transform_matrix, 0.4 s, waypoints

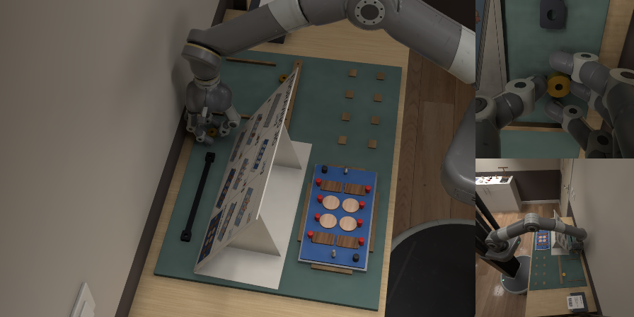R 724 183 41, -1 0 -100, 96 28 -1, 23, tips 0 -20 175, 30 4 176, 0 26 178, -30 -1 176. Base. Camera 36 1221 1487, 32 -53 -78, -88 -47 -4
matrix: -0.278 0.961 -0.010 0.724 0.961 0.278 -0.004 0.183 -0.001 -0.011 -1.000 0.041; gripper: 0.023; thumb: 0.000 -0.020 0.175; index: 0.030 0.004 0.176; middle: 0.000 0.026 0.178; ring: -0.030 -0.001 0.176
base: 0.000 0.000 0.000

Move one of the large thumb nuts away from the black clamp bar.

matrix: -0.277 0.961 -0.011 0.722 0.961 0.277 -0.004 0.156 0.000 -0.011 -1.000 0.058; gripper: 0.008; thumb: 0.000 -0.012 0.172; middle: 0.000 0.014 0.175; ring: -0.030 0.000 0.176
